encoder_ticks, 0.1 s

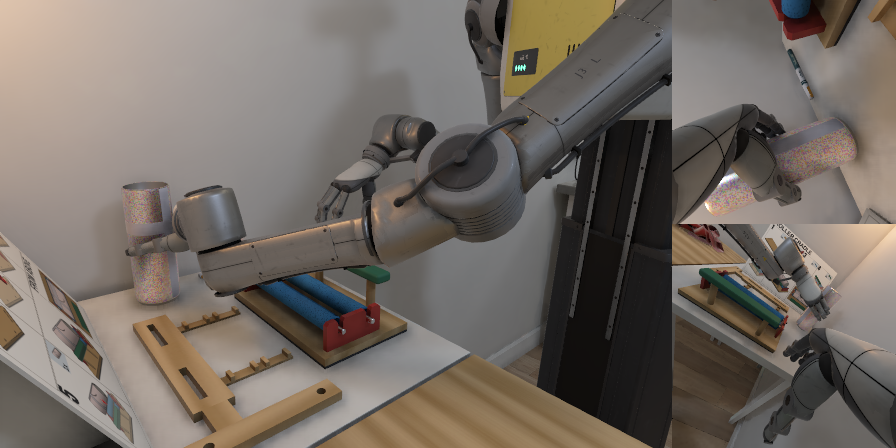R joints -24 14 -15 143 12 -74 -3, 369 -240 81, 9 3 -100, 93 34 10, 104, tips 9 -10 133, 25 112 135, 7 113 135, -11 113 131. L joints 47 5 -47 39 -54 33 7, 752 -152 101, 80 -47 -38, 51 86 0, 75, tips 11 -6 134, 25 -98 136, 7 -97 135, -11 -96 131. Torso joints 821. Base. Camera 635 615 351, -25 -93 -28, -97 26 1
1777,2211,1881,3675,2182,1207,2011,104,9,-10,133,25,112,135,7,113,135,-11,113,131,2584,2108,1509,2494,1436,2421,2129,75,11,-6,134,25,-98,136,7,-97,135,-11,-96,131,821,0,0,2048

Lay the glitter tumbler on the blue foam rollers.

1777,2211,1881,3675,2182,1207,2011,104,9,-10,133,25,112,135,7,113,135,-11,113,131,2584,2108,1509,2493,1436,2421,2129,74,11,-6,134,25,-99,135,6,-96,135,-12,-95,131,821,0,0,2048
